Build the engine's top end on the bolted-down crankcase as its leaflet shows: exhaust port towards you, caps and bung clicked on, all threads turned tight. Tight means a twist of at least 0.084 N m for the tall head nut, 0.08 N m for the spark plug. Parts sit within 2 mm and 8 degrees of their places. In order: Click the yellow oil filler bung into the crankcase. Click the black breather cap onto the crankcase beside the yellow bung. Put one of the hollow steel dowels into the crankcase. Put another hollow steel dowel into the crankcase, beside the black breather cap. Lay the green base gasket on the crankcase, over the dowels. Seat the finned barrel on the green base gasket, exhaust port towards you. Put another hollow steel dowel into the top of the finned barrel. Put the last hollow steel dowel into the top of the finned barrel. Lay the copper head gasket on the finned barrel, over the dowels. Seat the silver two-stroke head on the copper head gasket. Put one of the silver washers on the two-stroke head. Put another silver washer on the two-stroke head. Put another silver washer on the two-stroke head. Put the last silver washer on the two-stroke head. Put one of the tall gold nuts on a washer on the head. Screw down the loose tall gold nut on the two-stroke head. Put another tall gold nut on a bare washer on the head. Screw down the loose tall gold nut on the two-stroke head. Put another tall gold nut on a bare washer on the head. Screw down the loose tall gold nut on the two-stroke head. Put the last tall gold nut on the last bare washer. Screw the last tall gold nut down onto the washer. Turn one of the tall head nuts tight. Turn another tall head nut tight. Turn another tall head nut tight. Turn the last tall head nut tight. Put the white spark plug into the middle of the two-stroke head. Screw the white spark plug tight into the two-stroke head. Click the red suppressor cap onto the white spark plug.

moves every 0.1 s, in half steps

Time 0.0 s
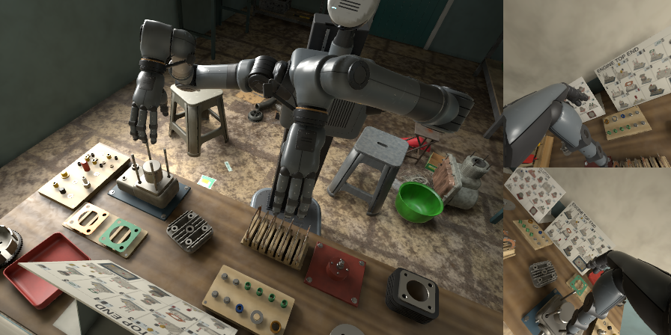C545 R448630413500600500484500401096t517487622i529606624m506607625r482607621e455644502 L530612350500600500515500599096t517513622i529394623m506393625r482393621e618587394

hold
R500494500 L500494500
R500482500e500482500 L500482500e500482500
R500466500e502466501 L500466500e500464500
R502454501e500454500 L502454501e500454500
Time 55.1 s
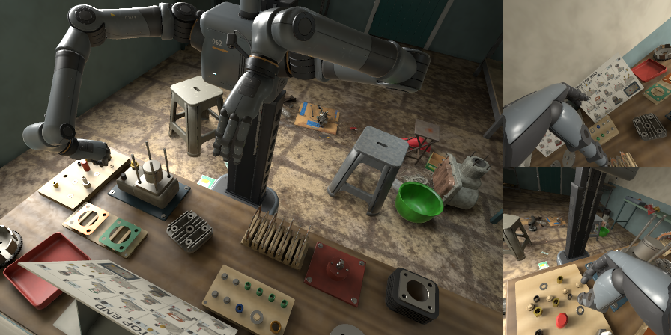C545 R385692434483594529596509526007t517530624i525563625m506544574r487540567e387597481 L503602375500600500542500591096t517513622i529394623m506393625r482393621e598576416

R500536500
R502518501
hold
hold
hold
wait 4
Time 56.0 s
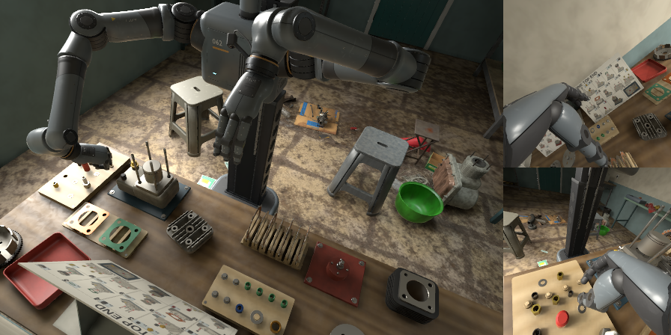C545 R385695434483594528596509526007t517530624i525563625m506544574r487540567e388600480 L503602375500600500542500591096t517513622i529394623m506393625r482393621e598576416

R492504510501500503500
R484512519
R484520519
R486524514
R493526508
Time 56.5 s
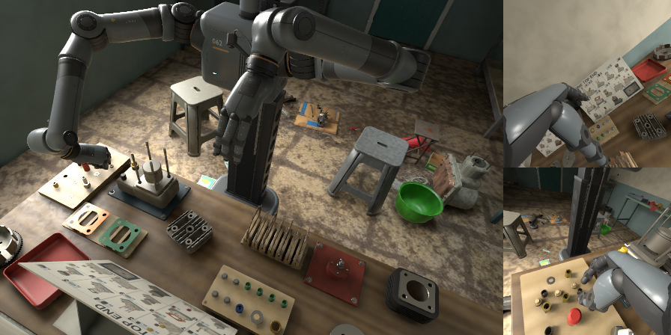C545 R382699438482594529596510526007t517530624i525563625m506544574r487540567e387601482 L503602375500600500542500591096t517513622i529394623m506393625r482393621e598576416

R499524502499500502500
R500514500
hold
hold
hold
Rt500504499i500498500
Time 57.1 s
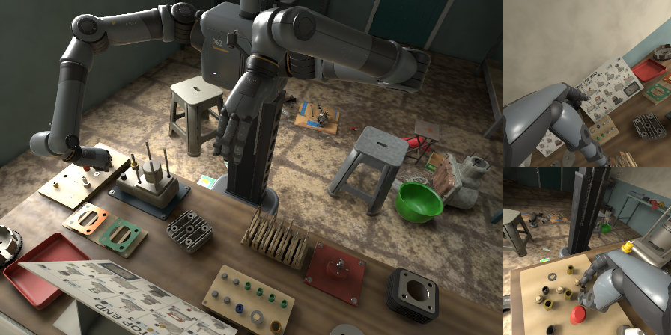C545 R381702438481594529596511526007t517530624i525563625m506544574r487540567e387603481 L503602375500600500542500591096t517513622i529394623m506393625r482393621e598576416

Rt500506499i499496500
Rt500506500
Ri499495500
Rt500503500i499495500
Rt500501499i500498499
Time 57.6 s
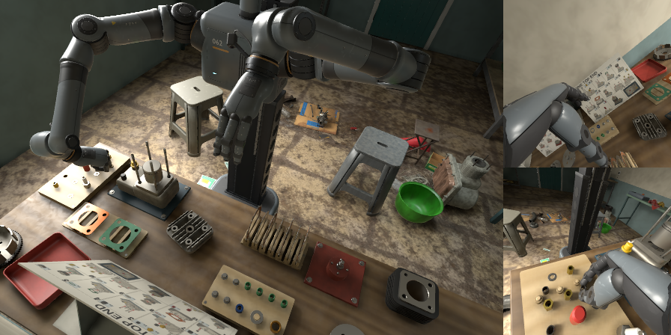C545 R382702438481594529596511526000t516535624i525559625m506544574r487540567e387603481 L503602375500600500542500591096t517513622i529394623m506393625r482393621e598576416

Rt501504498i500497498m500500498r500500498
Rm500500497r500500497
Rt501505499i500496499
Rm500500497r500500497
Ri500495499
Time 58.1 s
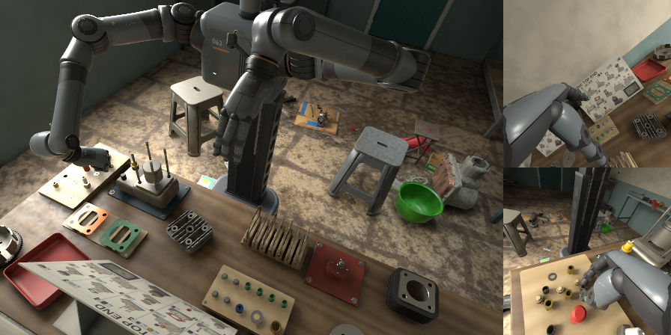C545 R381702438481594529596511526000t516536623i525558625m506544571r487540564e387603481 L503602375500600500542500591096t517513622i529394623m506393625r482393621e598576416

R500498500m500500498r500501498
R500486500e500484500
R500470500
R500456500
R502448501500502500500
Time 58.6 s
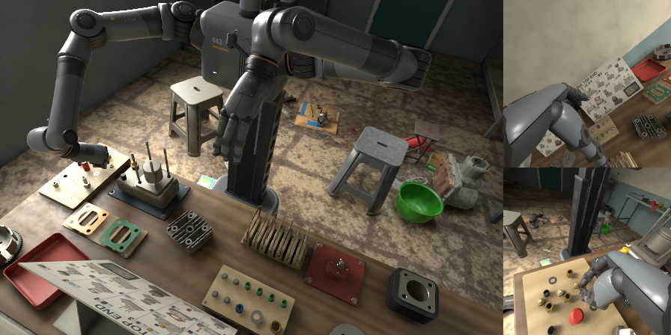C545 R382696438481594529596511526000t516536623i524558625m506544569r487541562e387599483 L503602375500600500542500591096t517513622i529394623m506393625r482393621e598576416

R505444498500510500500
R509442493502520501500
R521432485503538499500e496464522
R536424475500556500500e494456530
R547426469500564500500e494458536
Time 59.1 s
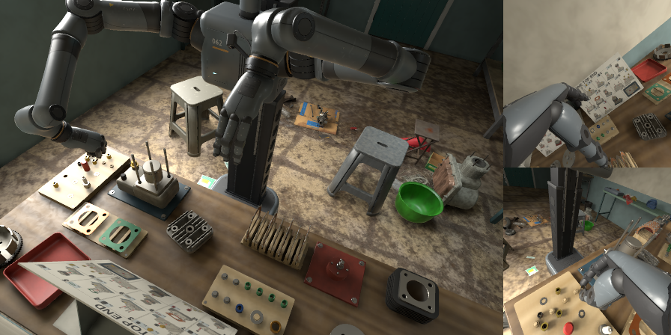C545 R387679435490594533599511499000t516536623i524558625m506544569r487541562e385589490 L503602375500600500542500591096t517513622i529394623m506393625r482393621e598577416

R555432464500568500500e496460537
R566438458500572500500e498462538
R572444453498576499500e499464540
R578444449498578499500e501462541
R580442450498578499500e504460538
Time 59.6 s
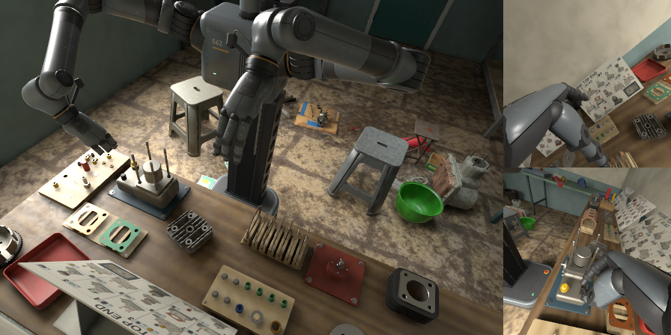C545 R405662422512594532576511436000t516536623i524558625m506544569r487541562e384578500 L503602375500600500542500591096t517513622i529394623m506393625r482393621e598576416

R577444453498576499500e508458533
R569452456498570499500e512460524
R555464466498556499500
R539478477498538499500
R522498487500522500500
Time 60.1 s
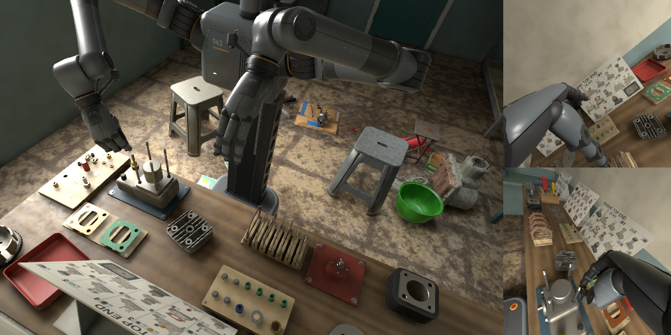C545 R423650411528594519530510405000t516536623i524558625m506544569r487541562e387569506 L503602375500600500542500591096t517513622i529394623m506393625r482393621e598576416

R509512495
R501512498 L498500499
R500504500497500501500
hold
R502500501
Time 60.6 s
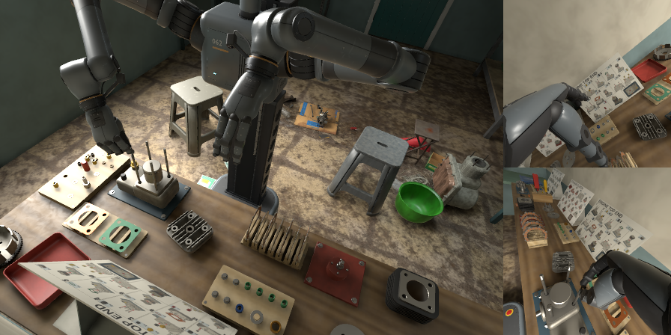C545 R424652410529594517526510404000t516536623i524558625m506544569r487541562e387568505 L503602375500600500542500591096t517513622i529394623m506393625r482393621e598576416

hold
R501506496
R505510493 L500500500
R504512495
R503512499
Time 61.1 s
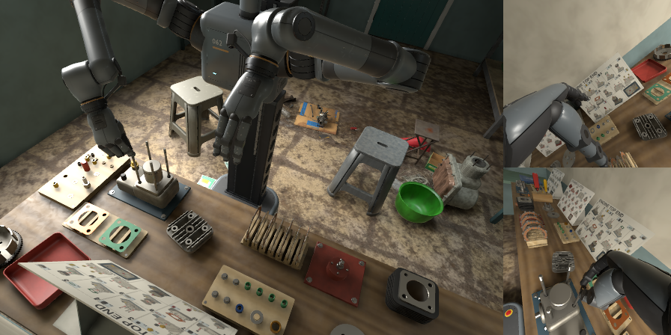C545 R424653409529594518526510404000t516536623i524558625m506544569r487541562e388568503 L503602375500600500542500591096t517513622i529394623m506393625r482393621e598576416

R500508500
R499504502
hold
hold
R500508500
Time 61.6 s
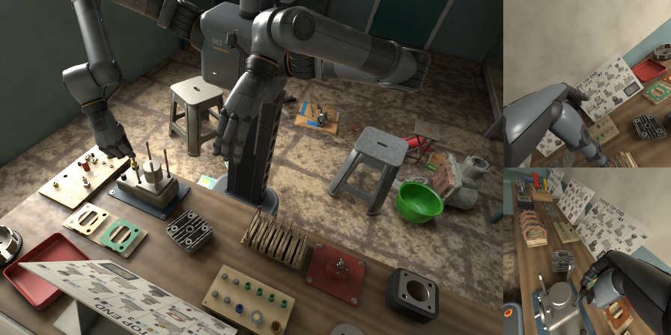C545 R424655410529594517526510404000t516536623i524558625m506544569r487541562e387569503 L503602375500600500542500591096t517513622i529394623m506393625r482393621e598576416

R500520500
R501534498
R501546498e501508477
R501552498e501510475
R501552498e500516474
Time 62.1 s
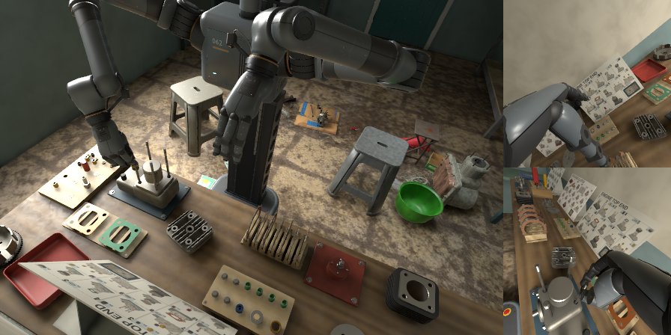C545 R424664409528594518526510404000t516536623i524557624m506544569r487541562e387571498 L503602375500600500542500591096t517513622i529394623m506393625r482393621e598576416

R500552500e499516476
R501552498e500518474
R501552498e501518475
R501550498e501520475
R501542498e502516479
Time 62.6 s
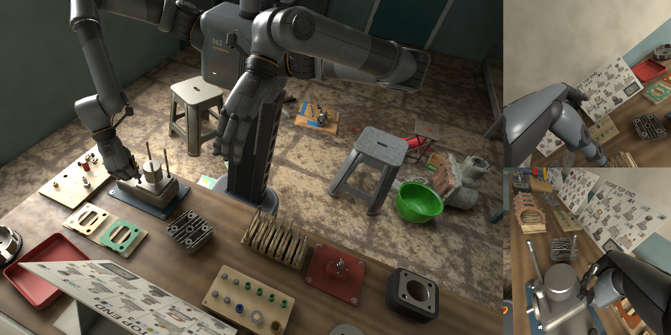C545 R424679409528594518526510404000t516535624i524556624m506544569r487541562e387576492 L503602375500600500542500591096t517513622i529394623m506393625r482393621e598576416

R501532498e500516483
R501524498e501512487
R503516499t503506499i500498500e502506490
R502510501e502502494
Re501500498
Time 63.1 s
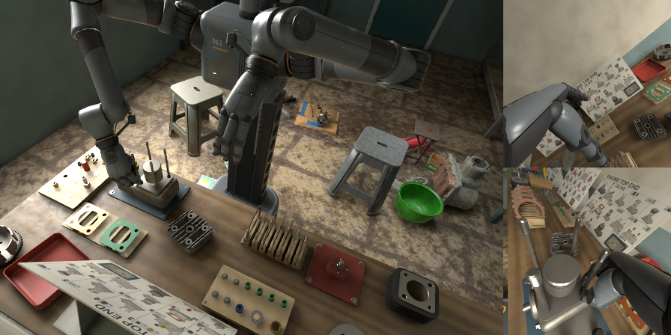C545 R424685409528594518526510404000t516535624i524556625m506544569r487541562e387579489 L503602375500600500542500591096t517513622i529394623m506393625r482393621e598576416

R501500498
hold
R501498498501500498500t502505499
Rt500502500i500499500
Rt500499500i500501500
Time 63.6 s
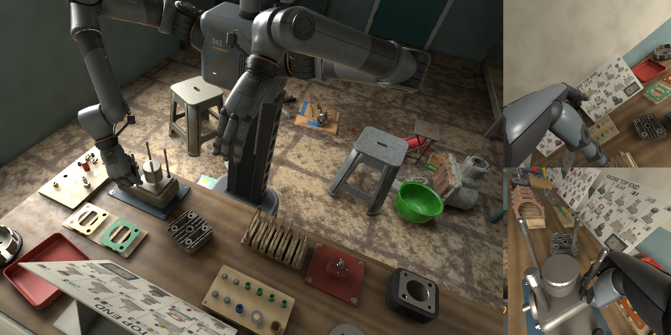C545 R424685409529594518526510404000t516534624i524556625m506544569r487541562e387580489 L503602375500600500542500591096t517513622i529394623m506393625r482393621e598576416

Rt500499500i500502500
Rt500499500i500503500
Rt500498499i500503500
R499500502t501496499i501505500m500500501r500500501
Rm500500503r500499503
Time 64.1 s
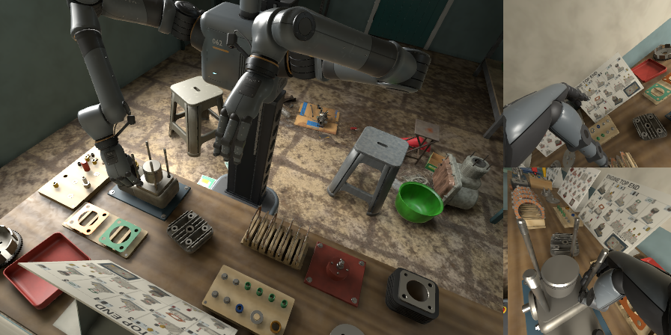C545 R425685409529594518526510404004t516531624i525560625m506544569r487541562e387580489 L503602375500600500542500591096t517513622i529394623m506393625r482393621e598576416

Rt501498500m500500504r500499504
Rt500501500m500500504
Rr500500502
hold
Rm500500501r500500501
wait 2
Rt500499500i500502500
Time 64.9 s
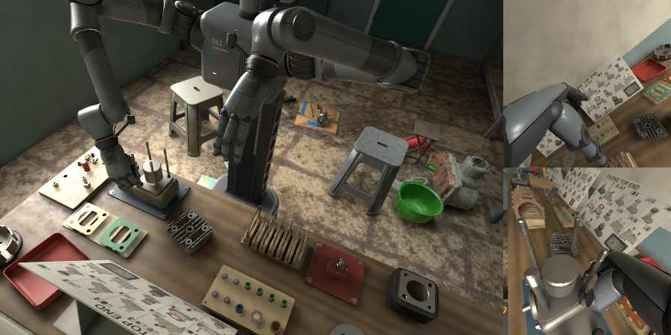C545 R424685409529594518526510404006t517530624i525563625m506543575r487540567e387580489 L503602375500600500542500591096t517513622i529394623m506393625r482393621e598576416

Rt500490502i501513503
Rt500475502i503528502
Rt500464499i503536499
Rt500467496i503529496
hold
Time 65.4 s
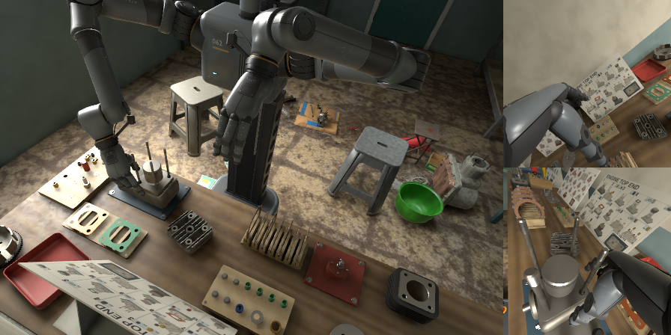C545 R424685409529594518526510404062t517493623i529602625m506543575r487540567e387580489 L503602375500600500542500591096t517513622i529394623m506393625r482393621e598576416

hold
hold
Ri500501500
hold
hold
R501488498499498502500t500510502i499493501
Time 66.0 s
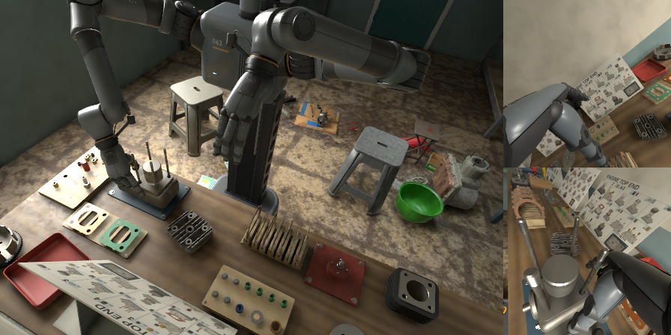C545 R424685409529594518526510404070t516488622i529606624m506543575r487540567e387580489 L503602375500600500542500591096t517513622i529394623m506393625r482393621e598576416

R503472493499492504500t500515501i499488501
R504452480495480507500t500517497i499489501e500492504
R504440467491468512500t501515491i499488496e501498498
R509446445487458512500t501514485i499488489e504512478
R512462427484452513500t500511488i499487485e512524453
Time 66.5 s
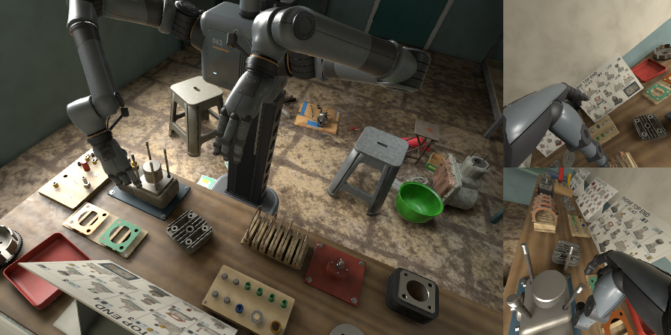C545 R425672400515598516551506414034t518513612i527583618m506543575r487540567e387579488 L503602375500600500542500591096t517513622i529394623m506393625r482393621e598576416

R511480412484448513500t500510493i500489488e520540433
R512496406482448512500i499489494e528550423
R510518409482452508500t500505499i500496498e534562425
R508538421483458506500i500496500e539570429
R504566441483468504500i500498499e537572444
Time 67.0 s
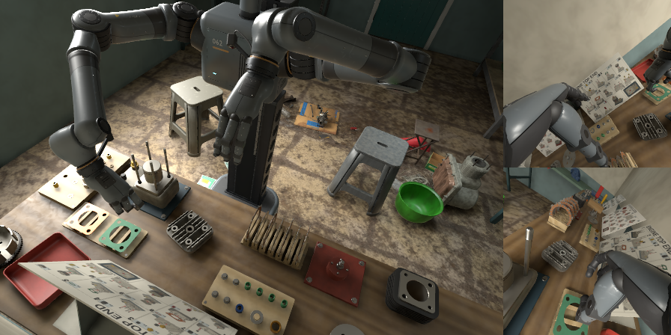C545 R427677376501600504583501444019t517522607i526572609m506543575r487540567e396594468 L503602375500600500541500591096t517513622i529394623m506393625r482393621e598576416

R503584460488478504500t500507498i499491497m500500498r500500498
R501580475492486503500t500501500i500499500m500501500r500500501
R500564485493492501500t501505499i500493498m500500499r500500499
R499546493t500497501i500503501m500500501r500500501
R498532499i500503501
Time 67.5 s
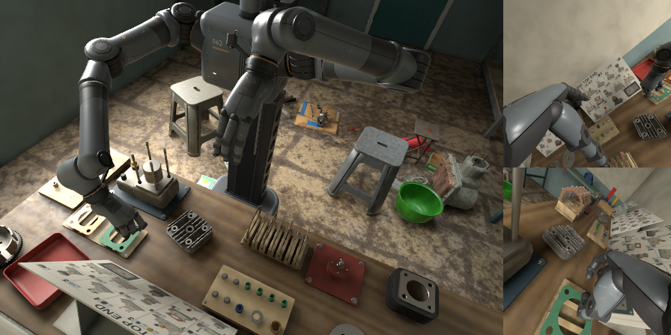C545 R427694371500600499588500452012t518526607i526566607m506544574r487540566e403610460 L503602375500600500542500591096t517513622i529394623m506393625r482393621e598576416

R500516500500500500500
Ri500502501
hold
R500500500
R500502500
R499512502500502500500
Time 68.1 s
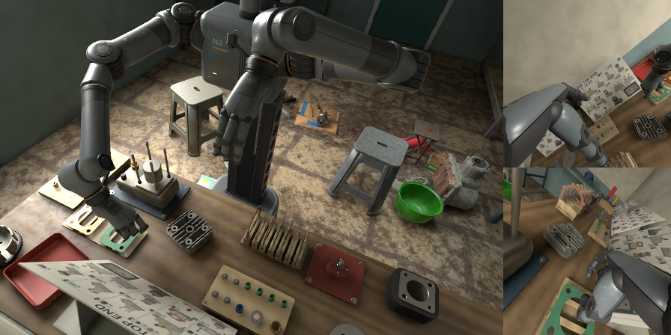C545 R427696371500600499588500452018t517523607i526570609m506544575r487540567e404612460 L503602375500600500542500591096t517513622i529394623m506393625r482393621e598576416

R497524501500504500500
R497530501e509514493
R500532500e514510493
R500530500e513516494
R501528498
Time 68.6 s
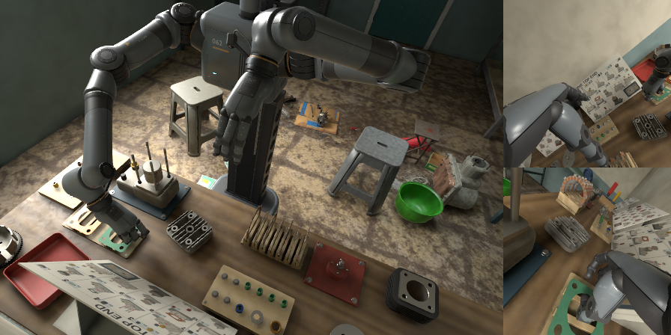C545 R427704371500600499587500451018t517523607i526570609m506544575r487540567e407616459 L503602375500600500542500591096t517513622i529394623m506393625r482393621e598576416

R508518497
R513508494
R513502494
R513502494
hold
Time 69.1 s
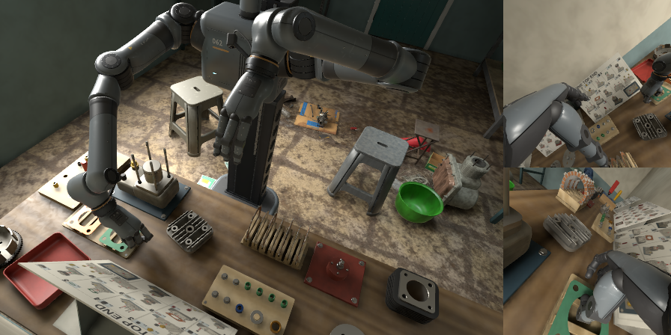C545 R429707370499600499587500451018t517523607i526570609m506544575r487540567e410618457 L503602375500600500542500591096t517513622i529394623m506393625r482393621e598576416

hold
R500500500
hold
Rt500503500i500497500
Rt500505500i500495500
hold
Ri500495500
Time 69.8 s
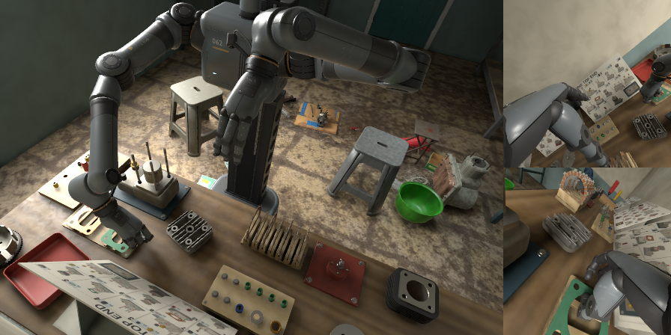C545 R430707369499600499587500451012t517526607i526566609m506544575r487540567e410618457 L503602375500600500542500591096t517513622i529394623m506393625r482393621e598576416

Ri500495500
Rt500501500i500495500
Rt500502500i500495500
Rt500503500i500495500
Rt500504500i500495500
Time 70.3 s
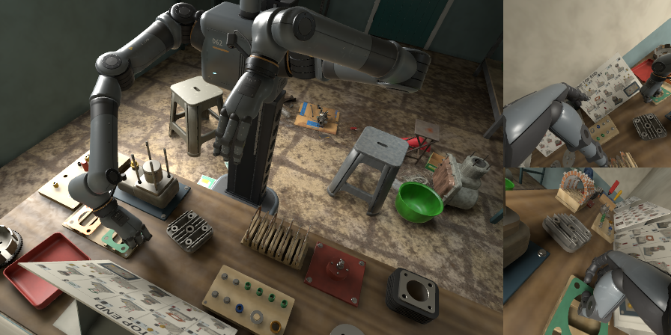C545 R430707369499600499587500451006t517529607i525560609m506544575r487540567e410618457 L503602375500600500542500591096t517513622i529394623m506393625r482393621e598576416

Ri500495500
Rt500499500i500499500
Rt501501499i500497498m500500499r500500499
Rt501503498i500496497m500500497r500500497
hold
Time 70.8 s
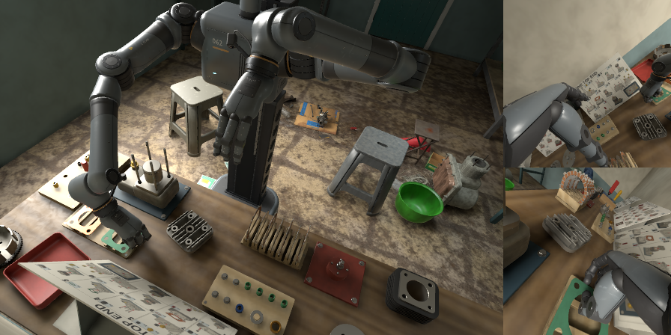C545 R430707369499600499587500451004t517529608i525557609m506544574r487540566e410618457 L503602375500600500542500591096t517513622i529394623m506393625r482393621e598576416

Rt501505499i500495498m500500497r500500497
Rm500500497r500500497
Rm500500497
hold
Rm500500498r500501499
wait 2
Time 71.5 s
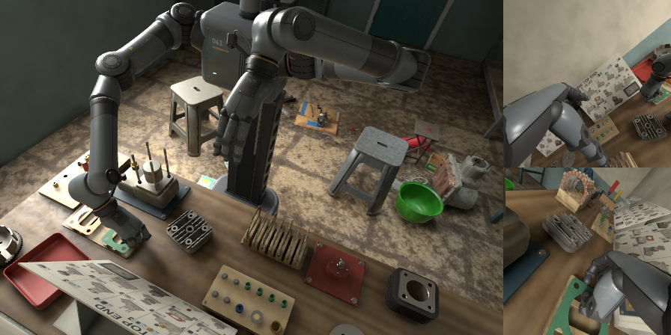C545 R430707369499600499587500451004t517530608i525557610m506544568r487541561e410618457 L503602375500600500542500591096t517513622i529394623m506393625r482393621e598576416

R499494502
R499484502
R500472500
R500464500
R499468502
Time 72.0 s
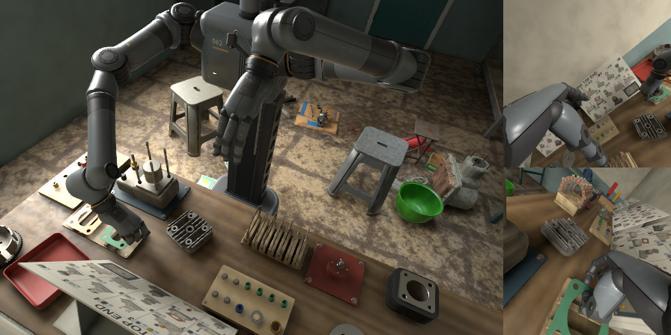C545 R430701369499600499587500450003t517530608i525556609m506544568r487541561e407615458 L503602375500600500542500591096t517513622i529394623m506393625r482393621e598576416

R501476503
hold
hold
R500500500
hold
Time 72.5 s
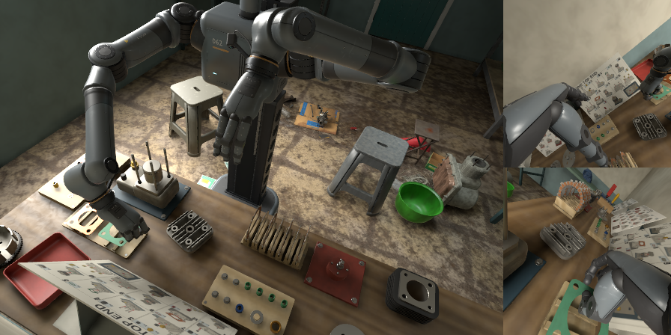C545 R430698370500600499587500451003t517530608i525556609m506544568r487541561e406613459 L503602375500600500542500591096t517513622i529394623m506393625r482393621e598576416

R500496500
R499488502
R500476504e490476503
R503456510501500503500
R506436513
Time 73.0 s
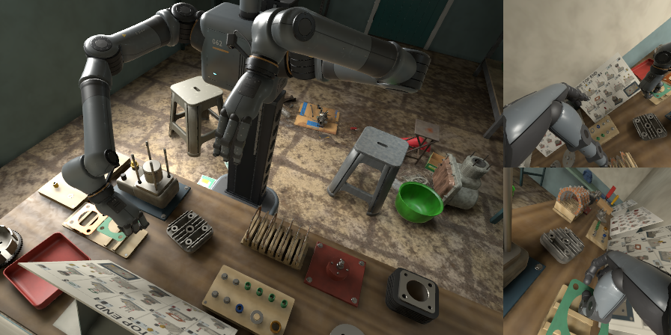C545 R431691371499600499587501451003t517530608i525556609m506544568r487541561e404608460 L503602375500600500542500591096t517513622i529394623m506393625r482393621e598577416

R505416515502500501500
R506404517e477438521
R507402520503500499500e480436524
R509408525504500500500e483440528
R514420536e481446531
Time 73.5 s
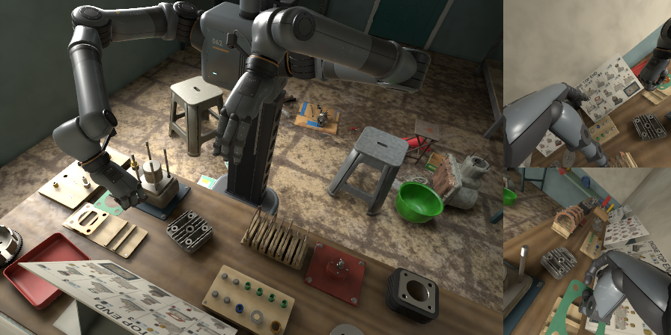C545 R433666376499600501587501450001t517531608i525554608m506544568r487541561e397591467 L503602375500600500542500591096t517513622i529394623m506393625r482393621e598576416

R519432550504500501500t501505498i500496498e477450541
R523448565e476452549
R527462578504498501500e479454554
R530472587e478460560
R535476591504500500500e480464561
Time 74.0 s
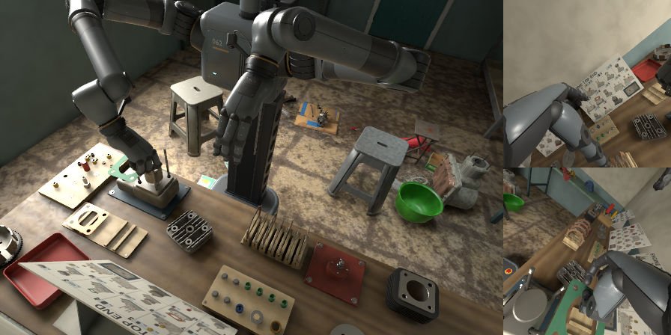C545 R441654396498600503587503451001t517531608i525554609m506544568r487541561e391578481 L503602375500600500542500591096t517513622i529394623m506393625r482393621e598576416

R534482589504500500500e483472558
R529484578504498500500e488476551
R522492558
R515502538504500501500
R507512520
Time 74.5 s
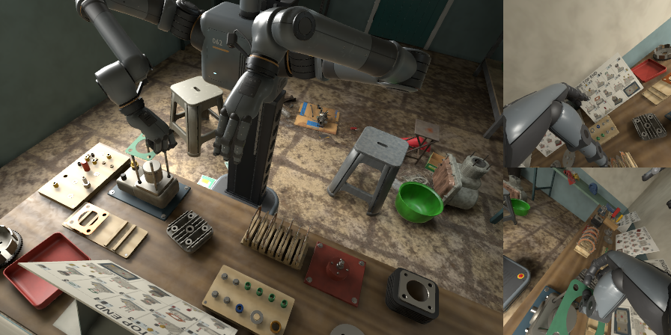C545 R447652413497600505587505451001t517532608i525554609m506544568r487541561e388573493 L503602375500600500542500591096t517513622i529394623m506393625r482393621e598576416

R502516505
R500512500r500500499
Rt500503499i500497499m500500499
hold
hold
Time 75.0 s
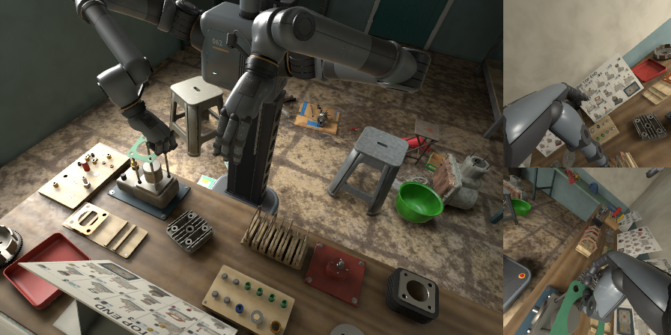C545 R447654413497600506587505451000t517533607i524553609m506544567r487541560e388573493 L503602375500600500542500591096t517513622i529394623m506393625r482393621e598576416

R500502500497500501500t501503499i500497499
R501506498496502505500
R501510496491502512500
R503514497488502515500
R503514499490502513500t500503499i500498499m500500501
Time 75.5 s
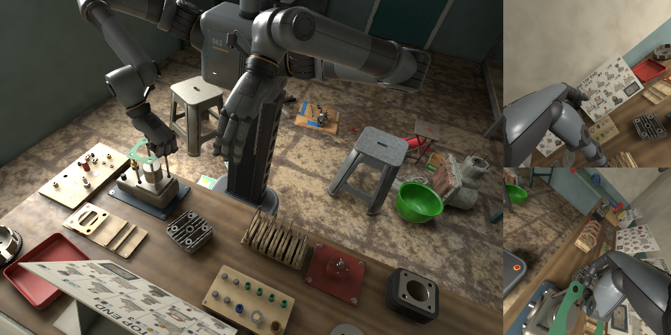C545 R447656412489599499586509450000t517534607i524552608m506544567r487541560e389572493 L503602375500600500542500591096t517513622i529394623m506393625r482393621e598576416

R503512499493502508500
R503512499
R500512500
R497512501
R499510502
